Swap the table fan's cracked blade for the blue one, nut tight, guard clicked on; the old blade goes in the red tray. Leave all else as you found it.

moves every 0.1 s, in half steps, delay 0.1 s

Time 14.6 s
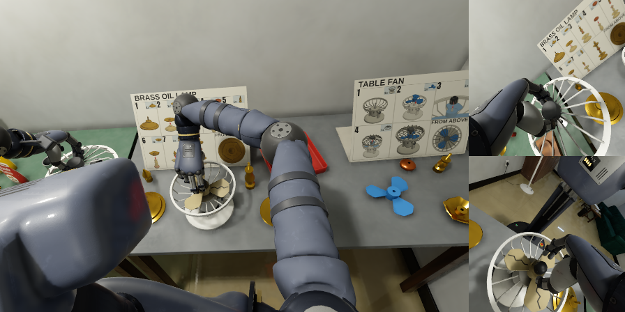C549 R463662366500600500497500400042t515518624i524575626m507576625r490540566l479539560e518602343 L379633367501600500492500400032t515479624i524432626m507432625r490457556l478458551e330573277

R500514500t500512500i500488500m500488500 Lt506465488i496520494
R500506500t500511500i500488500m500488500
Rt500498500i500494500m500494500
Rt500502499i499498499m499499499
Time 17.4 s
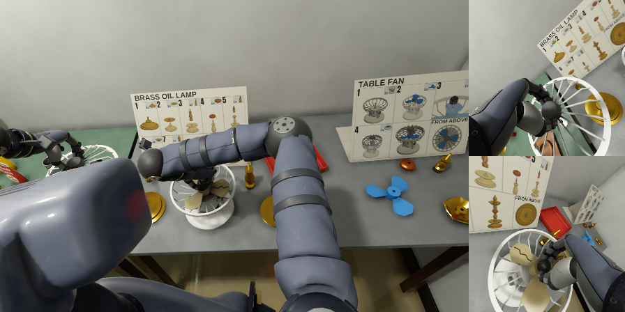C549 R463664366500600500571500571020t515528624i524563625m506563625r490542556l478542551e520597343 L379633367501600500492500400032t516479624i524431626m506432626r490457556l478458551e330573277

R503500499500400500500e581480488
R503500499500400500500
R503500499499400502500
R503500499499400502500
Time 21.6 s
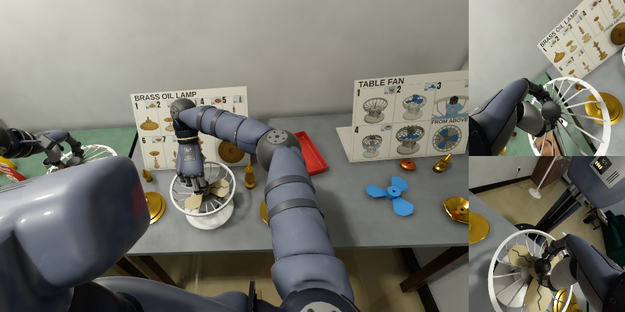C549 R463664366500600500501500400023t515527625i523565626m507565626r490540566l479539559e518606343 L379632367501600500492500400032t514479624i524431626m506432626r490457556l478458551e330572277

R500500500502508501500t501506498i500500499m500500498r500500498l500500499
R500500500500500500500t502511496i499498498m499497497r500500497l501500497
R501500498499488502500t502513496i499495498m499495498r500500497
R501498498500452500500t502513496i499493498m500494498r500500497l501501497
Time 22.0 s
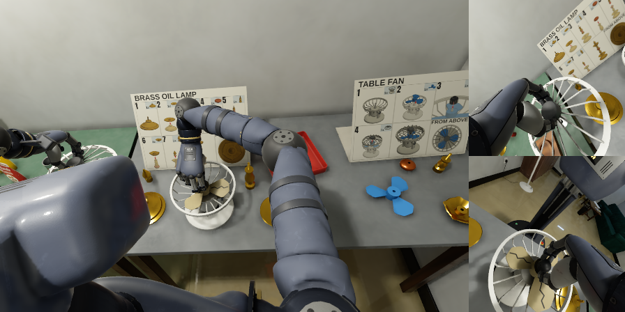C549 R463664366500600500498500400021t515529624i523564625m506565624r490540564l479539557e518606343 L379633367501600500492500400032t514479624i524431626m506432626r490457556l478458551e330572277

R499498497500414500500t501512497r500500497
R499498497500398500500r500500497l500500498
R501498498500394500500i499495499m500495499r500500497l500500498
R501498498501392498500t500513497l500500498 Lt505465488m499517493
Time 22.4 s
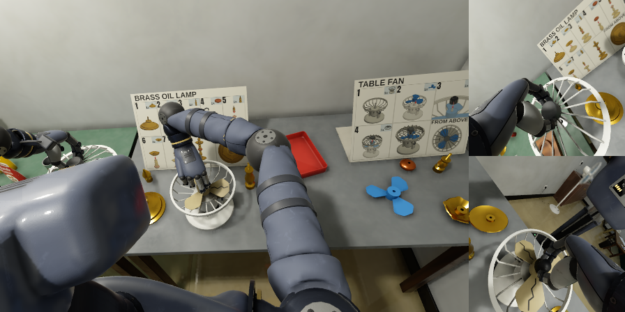C549 R463664366499600500556500417020t516529624i524563625m506564624r490540560l479540554e508603342 L378633367501600500492500400032t514479624i524431626m506432626r490457556l478458551e330572277

R501498498501392498500r500501497l500501498
R501500498500392500500e508482502
R503500499500392500500e526494504
R503500499500392500500t499513496r499501499l500501499e542506505
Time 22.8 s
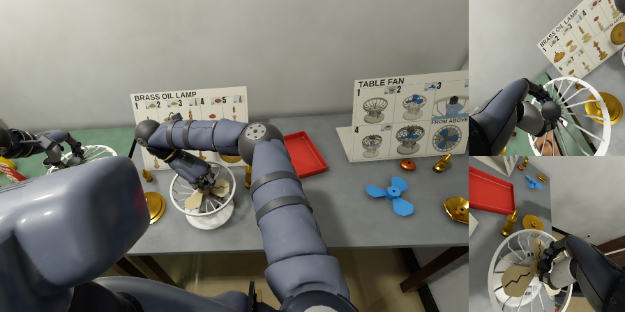C549 R463664366500600500599500484020t516529624i523564625m506564625r491541557l479541552e510599342 L378633367501600500492500400032t515479624i524431626m506432625r490457556l478458551e330573277

R503500499500394500500e549508505
R503500499502394501500e560500502 Le500496500
R503500499502392501500r500502499
R502500501501392498500e573474496
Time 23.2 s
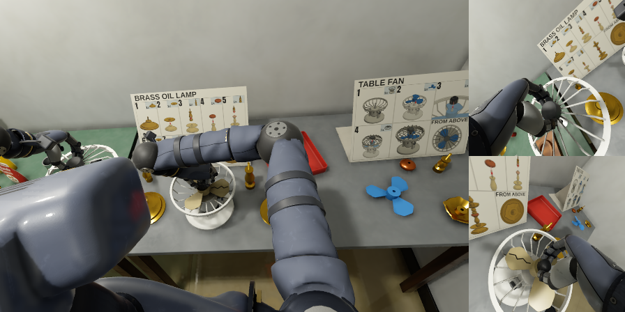C549 R463664366499600500586501552020t516529624i523564625m506564625r490541557l478542551e519600343 L378633367501600500492500400032t515479624i524431626m506432625r490457556l478458551e330573277

R502500501501394498500
R503500499500394500500
R503500499499392502500
R502500501499392502500
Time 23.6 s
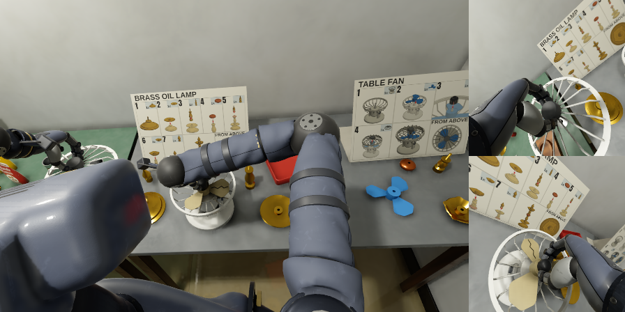C549 R463664366501600500512500599020t515529624i523564625m506564625r490543556l478542551e540593340 L378632367501600500492500400032t515479624i524431626m506432625r490457556l478458551e330573277

R502500501500394500500
R502500501502402501500
R503500499499410502500
R502500501499428502500
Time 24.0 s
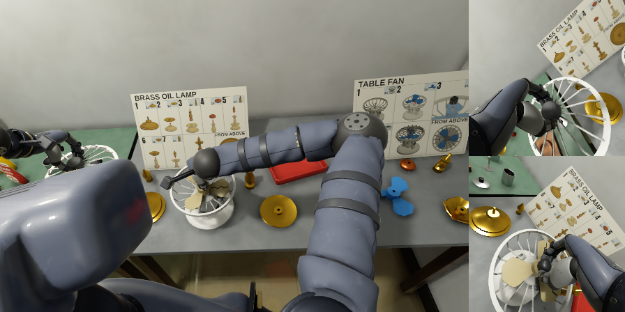C549 R463664366501600500440501580019t515529624i523564625m506565625r490543556l478542551e554590334 L379632367501600500492500400032t515479624i524431626m506432625r490457556l478458551e330573277

R502500501501462503500t499511497m500494497
hold
hold
R499500502500498500500t499510497m500495498
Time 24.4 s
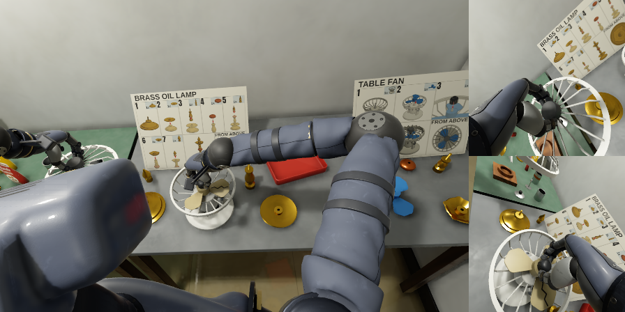C549 R463664366500600500422500563020t515530624i523564625m507565624r490543556l478542551e556589333 L379632367501600500492500400032t515479624i524431626m506432625r490457556l478458551e330573277

Rt500504499i500498499m500498499
R500500500500500500500t500499500i500501500m500501500
R500500500500504500500t500499500i500502500m500502500e496492501
R500498500500510500500t500498500i500503500m500503500e493496502
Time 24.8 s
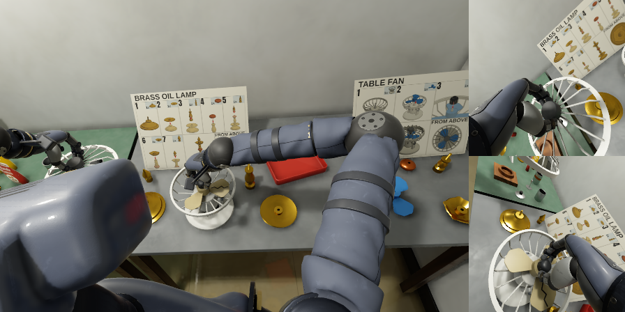C549 R463664366500600500422500563022t515528624i524564625m507566624r490543556l478542551e556588333 L379632367501600500492500400032t515479624i524431626m506432625r490457556l478458551e330573277

R500498500500520500500t500496500i500504500m500504500e497510503
R500500500500550500500t500494500i500506500m500505500r500498503l500499501e495542509
R502502501500582500500i500505500r500497504l501498505
R500500500500598500500m500503501r500498506l500499504
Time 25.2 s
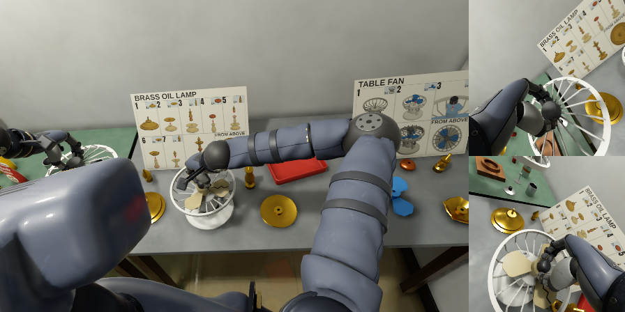C549 R463664366500600499443501582033t515523624i523570625m507571624r490542558l478541552e553594335 L379632367500600500492500400032t515479624i524431626m506432625r490457556l478458551e330572277

R498498499500602500500i500502500l500499503
R498500499501602498500l500500502
R498500499501604498500r500500502e406510525
R500500500501604498500r500500502l500500502e406506519 Lt503465488
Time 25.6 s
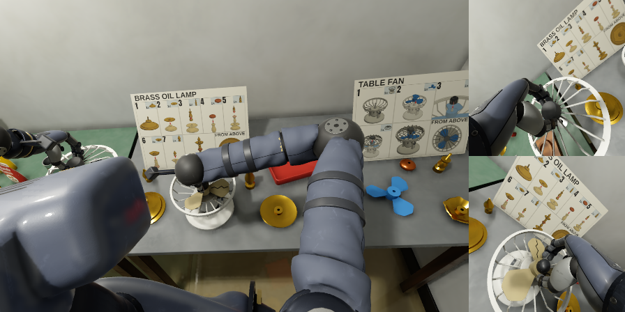C549 R463664366499600499516501599037t515521624i523573625m507573625r490540563l478540556e536597341 L378633367501600500492500400032t515479624i524431626m506432625r490457556l478458551e330572277

R500500500501602498500r500500502e406498512
R501498498501602498500r500500502l500500502e416502507
R500498500501604498500r500500502
R498500499499604497500l501500501
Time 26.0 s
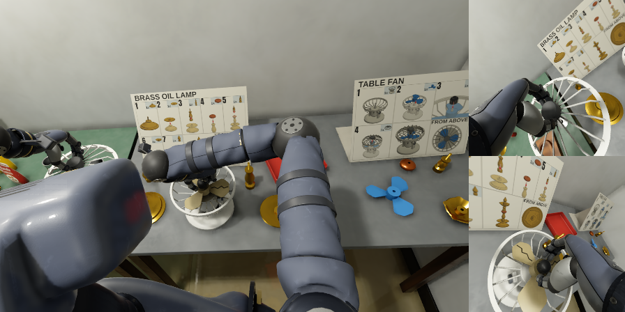C549 R463664366499600500575500566037t515521624i524573625m507573625r490540565l478540558e522598343 L378632367500600500492500400032t515479624i524431626m506432625r490457556l478458551e330572277

R499500497498602499500e444510499
R501500498500600500500e453488498
R502498501500602500500l500499500e461488496 Le501496498
R500500500500602500500e475500499
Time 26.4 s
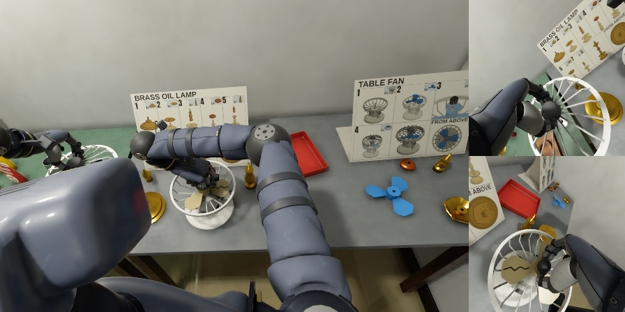C549 R463664366500600500599500484037t515521624i524573625m507573625r490540566l479540559e508600342 L378632367501600500492500400032t515479624i524431626m506432625r490457556l478458551e330572277

R500500500500602500500
R502500501500602500500
R502502501500600500500
R502500501500600500500e541512502
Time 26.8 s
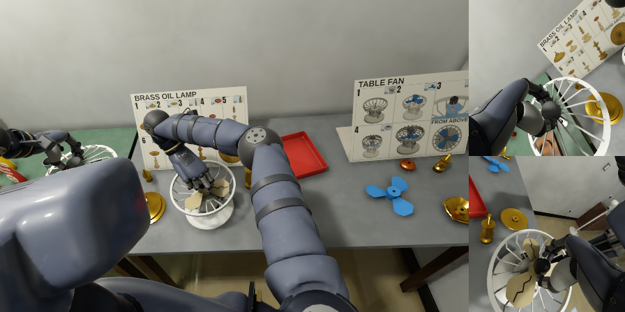C549 R463664366500600500558500419037t515521624i524573625m507573625r490540566l479539559e509604342 L378633367501600500492500400032t515479624i524431626m506432625r490457556l478458551e330572277

R503500499500598500500t500502500i500498500m500496500
R502498501501570503500t500511500i500489500m500488500
R502498501499536502500m500488500
R500500500500516500500t500510500i500490500m500494500
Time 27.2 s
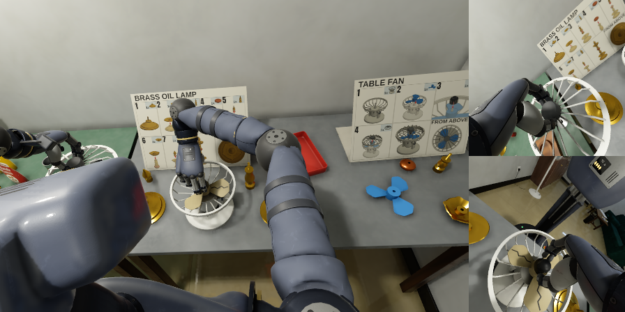C549 R463664366500600500501500400024t515527624i524566625m507566626r490540566l479539559e518606343 L379632367501600500492500400032t515479624i524431626m506432625r490457556l478458551e330572277

R498500499502508501500t500499500i500501500
R500500500502500501500t501505498i499499499m499495497r500500499
R500502500500488500500t501511497i499496499m499493497r500500497l501501498
R500502500500452500500t501515496i499493498m499492497
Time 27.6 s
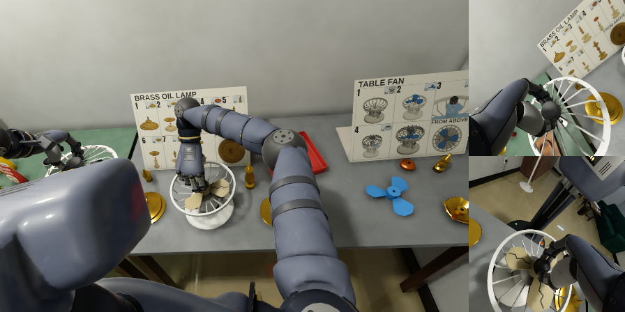C549 R463664366500600500498500400021t515528624i523564625m506564626r490540566l479539559e518606343 L379632367501600500492500400032t515479624i524431626m506432625r490457556l478458551e330572277

R500500500500416500500r500500497l501500497
R500500500500398500500m500491497r500500497l500500498
R500500500500394500500r500500497l500500498
R500498500501392498500r500500497l500500498
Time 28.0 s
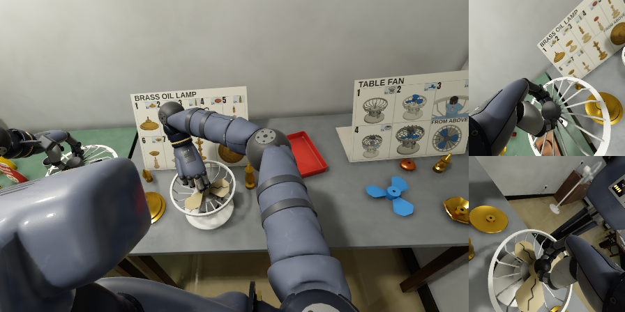C549 R463664366499600500557500418019t516529624i524563625m506564626r490540562l479539556e508603342 L378633367501600500492500400032t515479624i524431626m506432625r490457556l478458551e330572277

R500500500501392498500
R500500500501394498500t499514496r500501497l500501498e510484501
R500500500500394500500e526498504
R501500498500394500500r500501498l500501498e542506505
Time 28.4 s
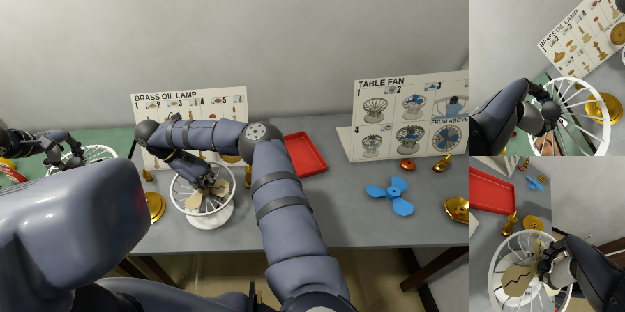C549 R463664366500600500599500485019t516529624i524563625m506564626r490541558l479540553e510599342 L378632367501600500492500400032t515479624i524431626m506432625r490457556l478458551e330572277

R501500498500396500500e553506504
R500500500500396500500t499514496r499501499l500501498e560498502
R500500500500396500500
R500500500500396500500
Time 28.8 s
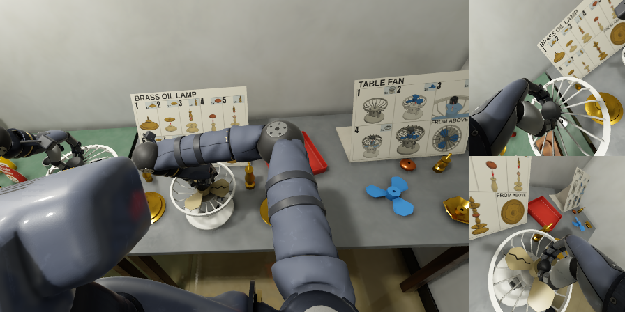C549 R463664366500600500579500561019t515529624i524563625m506564626r490542557l478541551e522598343 L379633367501600500492500400032t515479624i524431626m506432625r490457556l478458551e330572277

R502500501500394500500r500501499
R502500501500394500500
R503500499500396500500
R503502499500396500500
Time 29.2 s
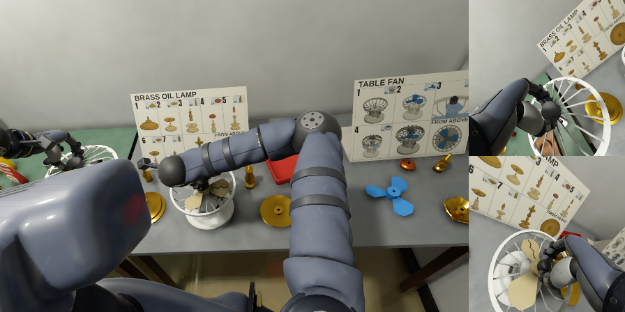C549 R463664366500600500511500599019t515529624i524563625m506564626r490543556l478542551e540592340 L378632367501600500492500400032t515479624i524431626m506432625r490457556l478458551e330572277

R502502501499396502500
R502500501499404502500
R503502499497414501500
R502502501497432501500
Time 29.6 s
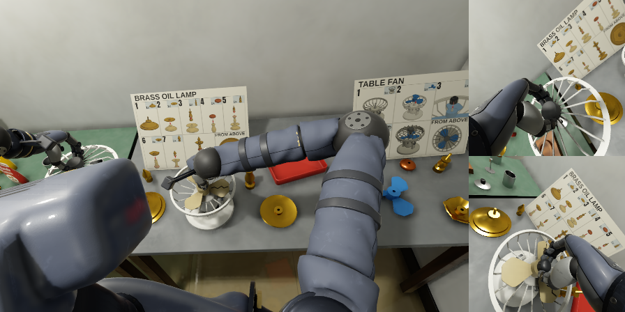C549 R463663366501600500446500584019t515529624i524563625m506564626r490543556l478542551e552590335 L379632367501600500492500400032t515479624i524431626m506432625r490457556l478458551e330572277

R502502501499466502500
hold
R500502500500500500500t498509497i499496499m500493497
Rt498510497
